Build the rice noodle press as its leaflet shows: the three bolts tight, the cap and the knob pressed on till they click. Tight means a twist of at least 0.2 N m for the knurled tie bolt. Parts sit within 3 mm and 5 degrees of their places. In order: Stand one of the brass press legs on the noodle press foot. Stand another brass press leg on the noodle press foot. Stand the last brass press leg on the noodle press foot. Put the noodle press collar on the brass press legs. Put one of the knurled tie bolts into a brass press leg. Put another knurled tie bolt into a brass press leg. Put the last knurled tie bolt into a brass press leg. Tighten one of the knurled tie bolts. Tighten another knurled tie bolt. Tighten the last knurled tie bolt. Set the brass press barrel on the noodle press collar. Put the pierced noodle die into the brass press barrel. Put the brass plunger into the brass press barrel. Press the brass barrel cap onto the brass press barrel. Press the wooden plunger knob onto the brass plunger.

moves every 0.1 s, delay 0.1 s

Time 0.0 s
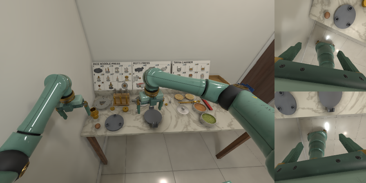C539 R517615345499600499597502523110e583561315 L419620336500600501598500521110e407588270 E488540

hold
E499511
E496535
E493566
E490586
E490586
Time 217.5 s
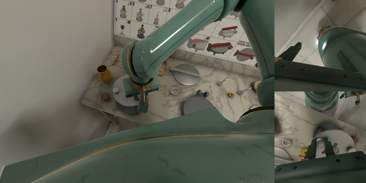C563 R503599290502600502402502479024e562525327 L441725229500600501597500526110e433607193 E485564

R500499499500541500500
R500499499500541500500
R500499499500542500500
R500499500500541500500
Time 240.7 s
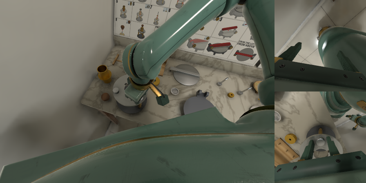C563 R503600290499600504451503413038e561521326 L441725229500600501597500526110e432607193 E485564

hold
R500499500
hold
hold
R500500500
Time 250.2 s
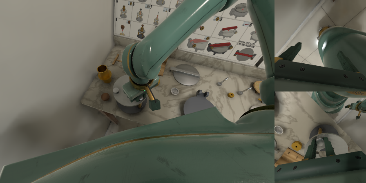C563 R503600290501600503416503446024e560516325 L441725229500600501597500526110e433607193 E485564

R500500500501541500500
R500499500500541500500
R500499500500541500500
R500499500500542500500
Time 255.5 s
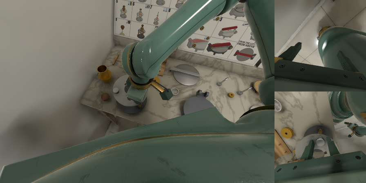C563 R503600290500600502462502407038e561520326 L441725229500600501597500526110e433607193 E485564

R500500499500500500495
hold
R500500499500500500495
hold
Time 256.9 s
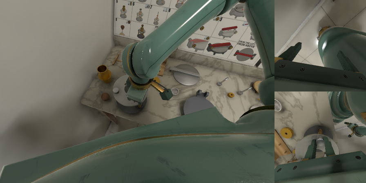C563 R503600290500600502461502408024e561520326 L441725229500600501597500526110e433607193 E485564

R500500500500537500500
R500500500500541500500
R500500500500541500500
R500500500500541500500
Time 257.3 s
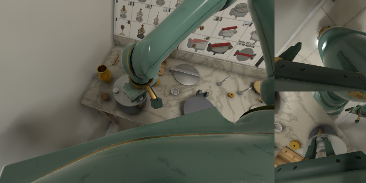C563 R503600290501600502416502446024e559515325 L441725229500600501597500526110e433607193 E485564

R500500500500541500500
R500500500500541500500
R500500500501542500500
R500500500501542500500
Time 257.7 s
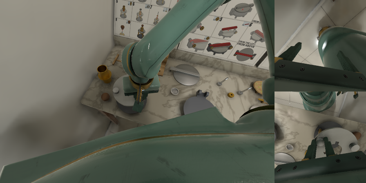C563 R503600290502600501400502494024e558512324 L441725229500600501597500526110e432607193 E485564

R500500500500541500500
R500500499500540500500
R500500499500541500500
R500500499500541500500
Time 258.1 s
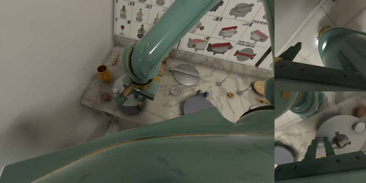C563 R503600290502600500418502558024e555506322 L441725229500600501597500526110e433607193 E485564

R500499500500541500500
R500499500500541500500
R500499500500541500500
R500499500501542500500
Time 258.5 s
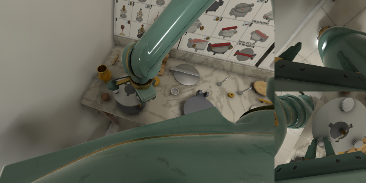C563 R503600291502600499458502591024e554502321 L441725229500600501597500526110e433607193 E485564

R500499500501542500500
R500499500500541500500
R500499500500541500500
R500499500500532500500
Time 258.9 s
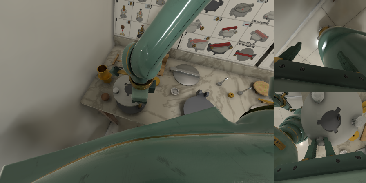C563 R503600291501600498525502597024e550496317 L441725229500600501597500526110e432607193 E485564

R500499500500516500500
hold
hold
R500500500500500500514
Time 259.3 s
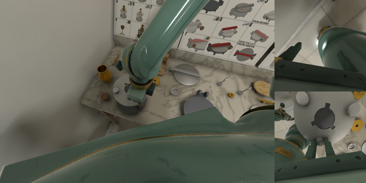C563 R503600291501600498538502592024e549495317 L441725229500600501597500526110e433607193 E485564

hold
hold
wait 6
R500500499500487500500
R501500499500463500500
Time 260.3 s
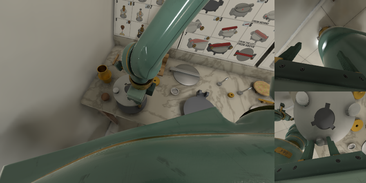C563 R503600291501600498537502593038e549496317 L441725229500600501597500526110e433607193 E485564

R501500500500445500500
R500500500500439500500
R499500500500438500500
R500500500500437500500
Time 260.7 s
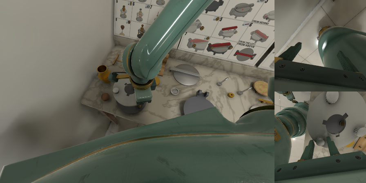C563 R503600291502600499472502596038e552501320 L441725229500600501597500526110e432607193 E485564

R500500500500437500500
R500500500500438500500
R500500500500439500500
R500499500500439500500
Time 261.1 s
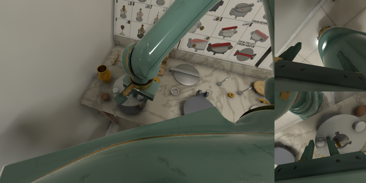C563 R503600290502600500407502537038e556508323 L441725229500600501597500526110e432607193 E485564

R500499500500438500500
R500500499500437500500
R500500500500438500500
R500500500500438500500
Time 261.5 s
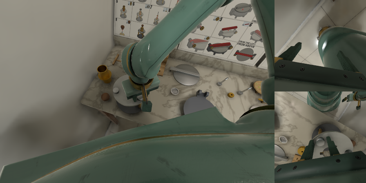C563 R503600290501600502413502451038e559514325 L441725229500600501597500526110e433607193 E485564

R501500500500452500500
R500500499500475500500
R500500499500493500500
hold
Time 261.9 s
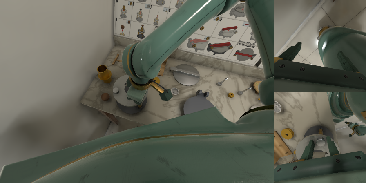C563 R503600290500600502461502408038e561519326 L441725229500600501597500526110e432607193 E485564

hold
hold
R500499500500500500495
hold
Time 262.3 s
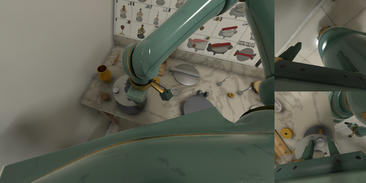C563 R503600290500600502462502407033e561519326 L441725229500600501597500526110e433607193 E485564

R500500500500500500495
hold
R500500500500501500495
hold
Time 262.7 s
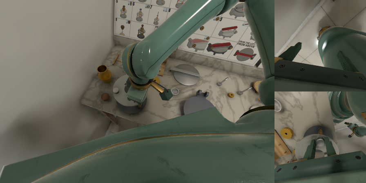C563 R503600290500600502462502407025e561520326 L441725229500600501597500526110e433607193 E485564

R500499500500500500495
hold
R500499500501500500495
R500499500501500500504
hold
R500499500500500500500
